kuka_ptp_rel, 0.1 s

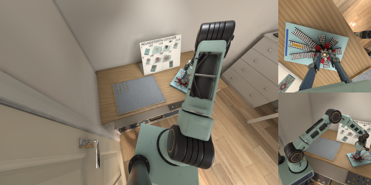R joints 2 56 -18 80 21 48 58, 601 -132 65, 0 0 -100, -100 -10 0, 32. Torso joints 431. Base. Camera -14 150 731, 50 11 -86, 22 -98 0

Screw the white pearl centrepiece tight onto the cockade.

PTP_REL {A1 -1.41, A2 0.52, A3 -2.44, A4 0.03, A5 2.85, A6 0.65, A7 10.00}
GRIP(0.0)
